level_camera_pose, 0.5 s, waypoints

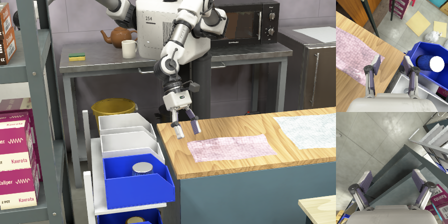R -556 527 1716, 0 100 0, 82 0 -57, 96. L 51 595 1274, 30 83 -46, -77 -8 -64, 58. Camera 1526, -1 38 92, 100 2 0
R361632679500600500582500443096 L513649569530583454423492436058

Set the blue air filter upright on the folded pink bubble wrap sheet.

L499647562514578439405494470073
